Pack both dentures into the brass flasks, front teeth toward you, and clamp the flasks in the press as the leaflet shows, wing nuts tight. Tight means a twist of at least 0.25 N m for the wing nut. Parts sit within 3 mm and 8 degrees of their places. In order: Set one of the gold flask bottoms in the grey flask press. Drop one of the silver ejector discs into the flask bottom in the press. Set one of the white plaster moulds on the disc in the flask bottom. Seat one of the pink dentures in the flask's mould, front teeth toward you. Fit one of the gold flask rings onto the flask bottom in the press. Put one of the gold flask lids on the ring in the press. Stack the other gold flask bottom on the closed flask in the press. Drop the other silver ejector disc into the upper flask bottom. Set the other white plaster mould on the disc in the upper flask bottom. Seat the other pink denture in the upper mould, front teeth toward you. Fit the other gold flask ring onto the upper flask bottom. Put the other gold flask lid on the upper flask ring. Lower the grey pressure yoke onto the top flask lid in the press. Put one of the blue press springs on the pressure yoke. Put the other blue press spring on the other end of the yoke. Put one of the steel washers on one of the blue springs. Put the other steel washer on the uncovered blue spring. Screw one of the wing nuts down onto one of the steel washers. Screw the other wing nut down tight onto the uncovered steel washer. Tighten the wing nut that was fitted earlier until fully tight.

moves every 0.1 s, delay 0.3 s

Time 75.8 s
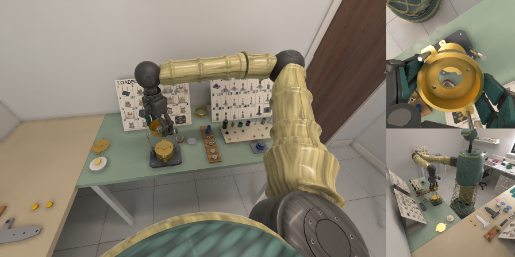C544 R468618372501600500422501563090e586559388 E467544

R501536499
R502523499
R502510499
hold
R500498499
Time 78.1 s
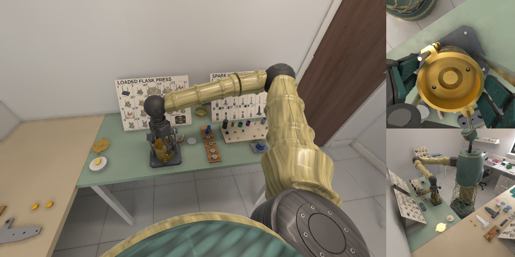C544 R468647372500600500422500563099e585571390 E467544

R499464500e502487498
R500456500e503484497
R503456501e506483496
R509462504e511487495
R521474511e523493491
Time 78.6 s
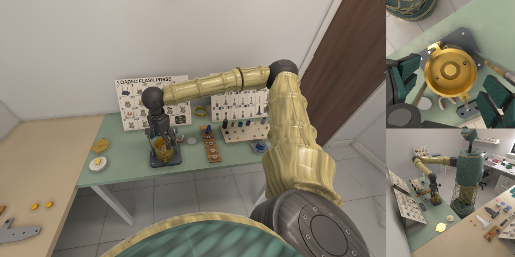C544 R468632372499600500422499563099e586565389 E467544

R531488517500500500460e534501487
R538505520500499500500e540509484
R539518522500497499500e540514484
R535530520500491499500e535517485
R529537518500486500500e527519487
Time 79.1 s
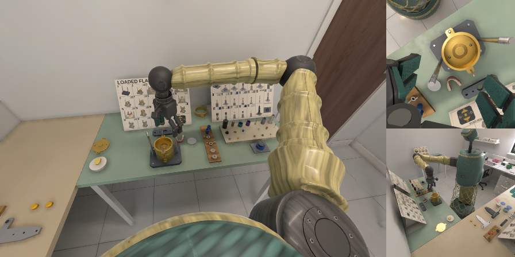C544 R478621378499600500422499563095e596563385 E467544

R526543516500483500500
R523545515500482500500
R518545511501483499500
R513543508501485500500
R508534504501490500500
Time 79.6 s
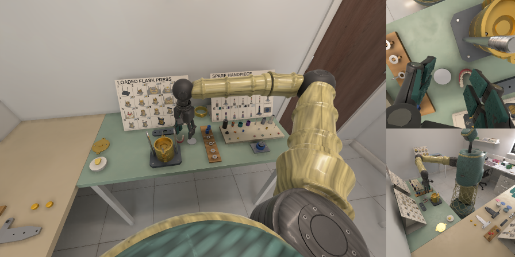C544 R497643389499600499409500541059e615574377 E467544

R504523502501495500500
R500511500
R499503499500500500500
R499499499
R499499500
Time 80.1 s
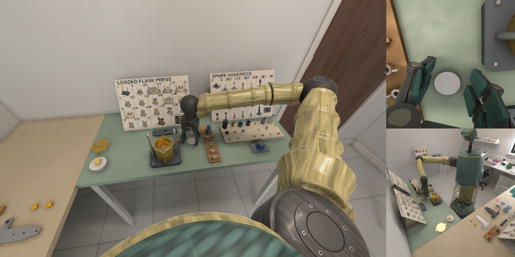C544 R501659391500600500403500525059e617578376 E467544

R499501500
R499507499
R499512499
R499513500
R500511500
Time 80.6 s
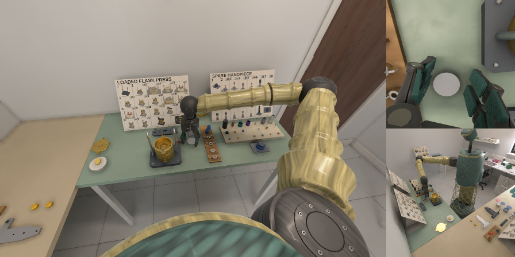C544 R501659391500600500403500525059e617578376 E467544

R500506499e501505500
R500502499
hold
R500499500
R500500499500500500488
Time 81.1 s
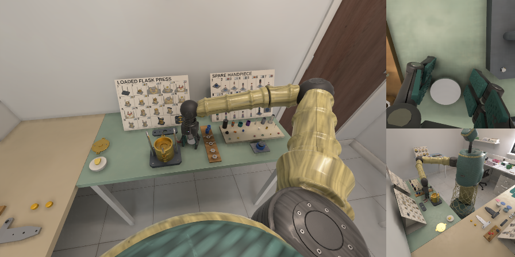C544 R501664391500600500403500525059e616579376 E467544

hold
hold
R500499500
R500494500
R500485500
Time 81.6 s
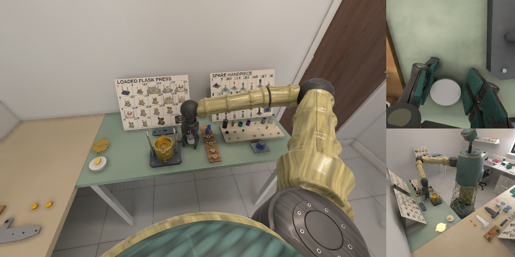C544 R501664391500600500403500525049e616579376 E467544

R499476500
R499472499
R500478499
R500490500
hold
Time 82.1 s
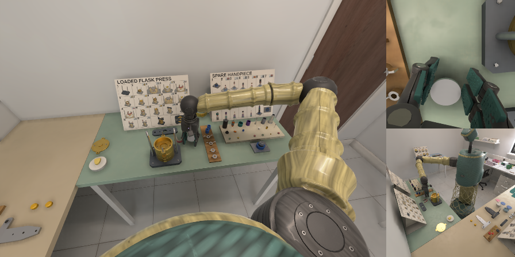C544 R501657391500600500403500525049e617577376 E467544

hold
hold
R492491500
R484481501
R475470503e480493512
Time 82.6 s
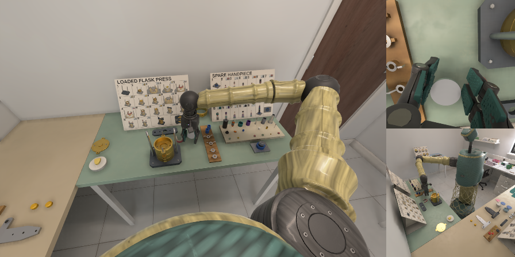C544 R501653391500600500403500525049e618576375 E467544

R469463503
R465459501
R463458499499499500500
R462457494492495501500
R464459488485491503500
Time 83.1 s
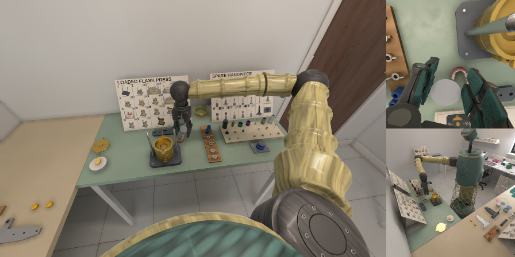C544 R489640392500600500403500525049e610573380 E467544

R468466480480488504500e472497511
R475475473478487503500
R484488466478487502500
R493501462479488501500
R499518467479488500500
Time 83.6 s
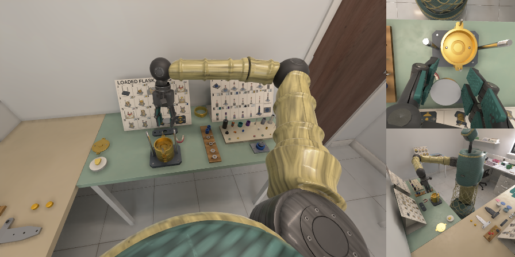C544 R471620386498597477401500512049e593566387 E467544

R501531476480488499500
R501533487484491499500
R501526494489495499500
R502514498
R501504499499499500500
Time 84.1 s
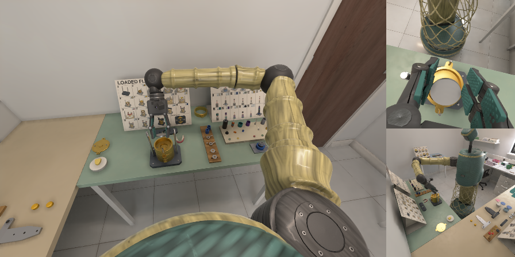C544 R468628370507581442401500488049e583575391 E467544

hold
hold
R500509499
R500516499
R499516499
